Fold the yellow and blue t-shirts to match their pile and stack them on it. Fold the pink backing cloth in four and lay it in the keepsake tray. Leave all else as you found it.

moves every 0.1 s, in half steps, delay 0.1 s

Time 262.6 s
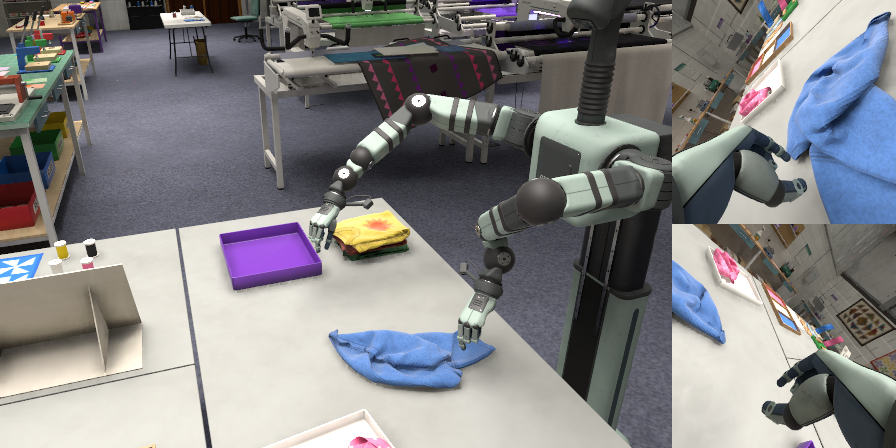C526 R487682593488598483443479421014t513521604i513558606m505536563r492533556e559605654 L572704516500600500561500579016t512481604i513440605m506464562r492466555e595610500

L503526505500472500500e483510547
L501524502500482500500e489506536
L504526499e491506529
L505528497e494504527
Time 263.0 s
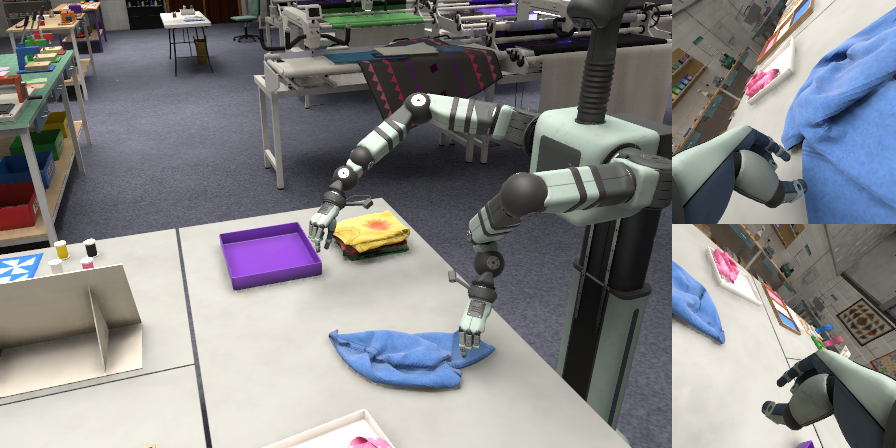C526 R487682593488598483443479421014t513521604i513558606m505536563r492533556e559605654 L572710518500600500545500589017t512482604i513440605m506464562r492466555e591612510

L502526499e495506524
L502516501e497504516
hold
hold
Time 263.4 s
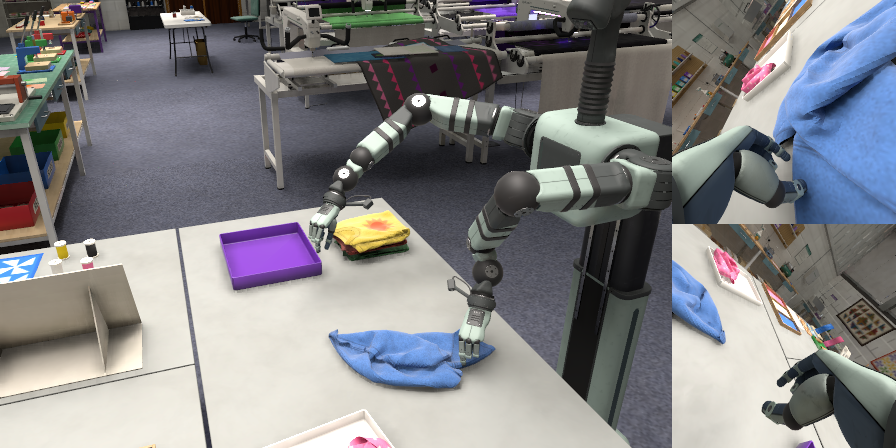C526 R487682592488598483443479421014t513521604i513558606m505536563r492533556e559605654 L572716518500600500545500589017t512482604i513440605m506464562r492466555e590613515

hold
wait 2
L503498497
hold
hold
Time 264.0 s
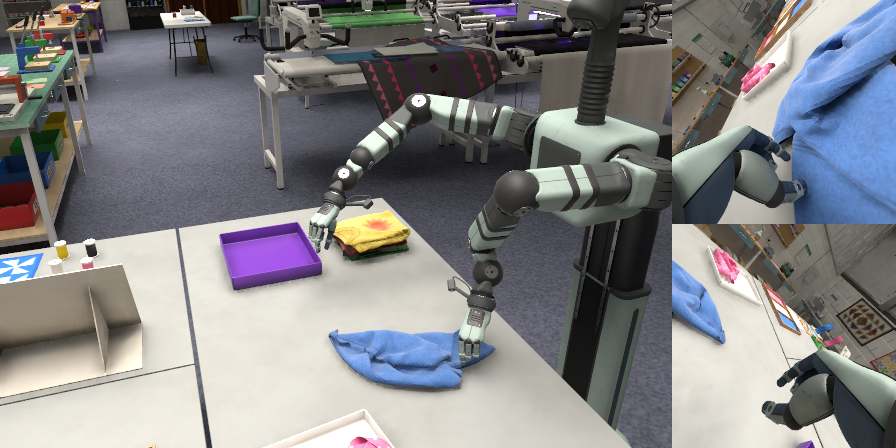C526 R487682592488598483443479421014t513521604i513558606m505536563r492533556e559605654 L572716518500600500545500589017t512482604i513440605m506464562r492466555e590613515

hold
L502504499
L501508498
L498510499
L496508499
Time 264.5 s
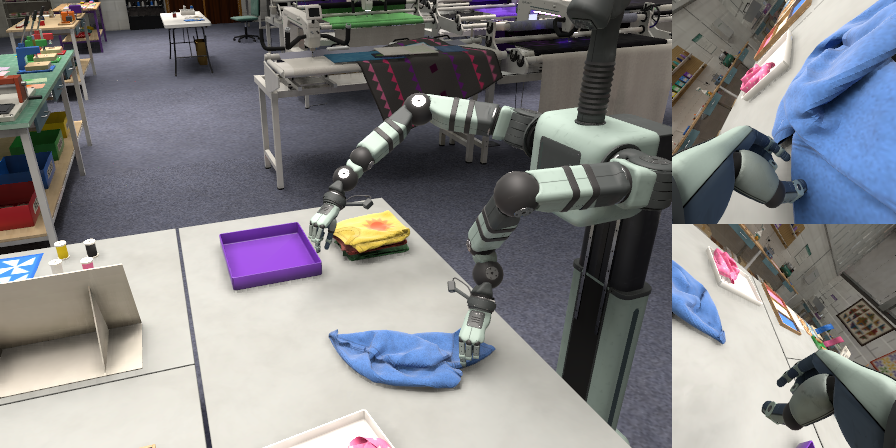C526 R487682592488598483443479421014t513521604i513558606m505536563r492533556e559605654 L572717517500600500545500589017t512482604i513440605m506464562r492466555e590613515

L498508499
L498508499
hold
hold
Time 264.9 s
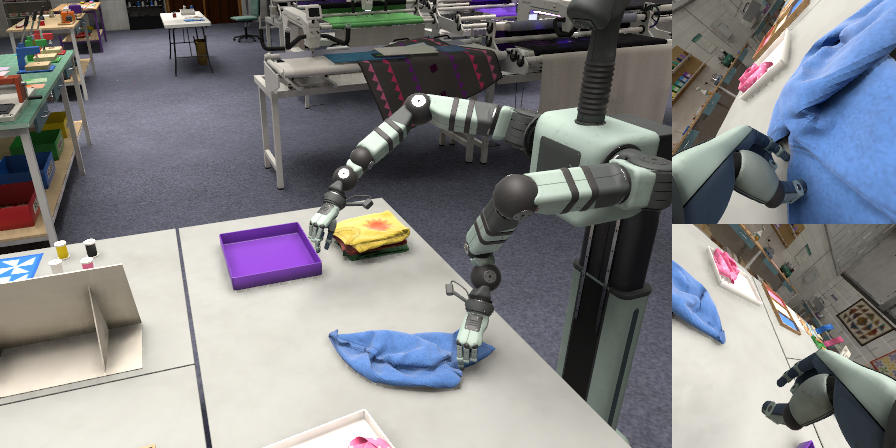C526 R487682592488598483443479421014t513521604i513558606m505536563r492533556e559605654 L571719517500600499545500589018t511482604i513440605m506464562r492466555e590615516

Lt502500500
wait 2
L504502501t502499501i500502500
Lt501498500i500503499
L503502503t502492499i501509498m500500499r500500499
Lt502487497i502513497m500500497r500500497
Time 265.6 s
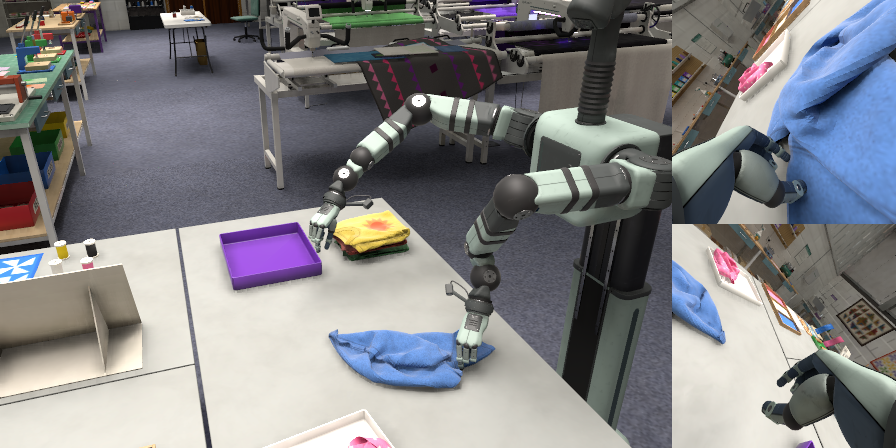C526 R487682593488598483443479421014t513521604i513558606m505536563r492533556e559605654 L571718518500600500545500589016t512481604i513441605m506464562r492466555e590615516

L503502503t502487497i502512497
Lt501490498i501509498m500500497
L504500501t500493499i500506499m500500497r500500498
L506500502t500495499r500500498
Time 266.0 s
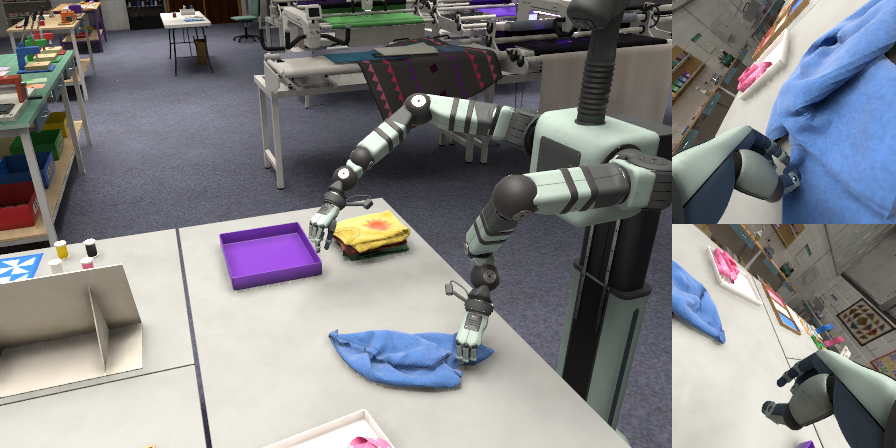C526 R487682592488598483443479421014t513521604i513558606m505536563r492533556e559605654 L571719518500600500545500589000t514469602i515454602m506464559r492466553e590615516

Lt501494498i501506498m500500497r500500498
L504500501t501493498i501507498r500500498
L503500503m500500497r500500498
Li501508498r500499498
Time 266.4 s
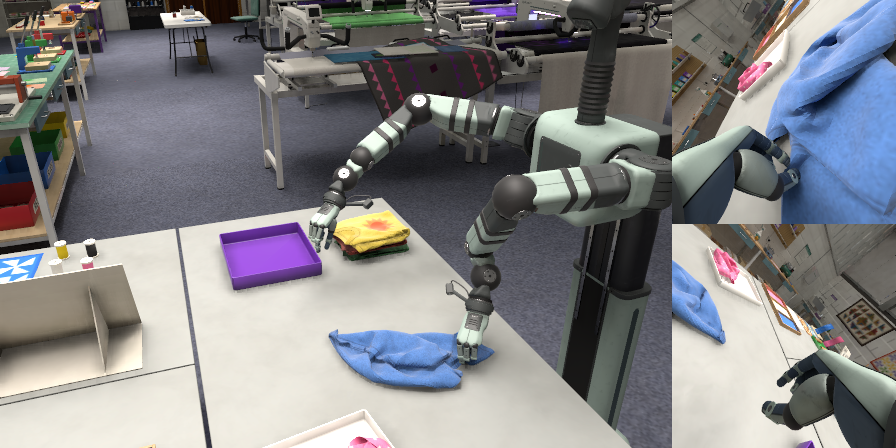C526 R487682592488598483443479421014t513521604i513558606m505536563r492533556e559605654 L571719519500600500545500589000t513468602i514455603m506464555r492466550e590616516

L504500501t501491497m500499498r500499498
Li502509497
Lt501490497r500499499
hold
L502498499i501510496r500499499
L501490498
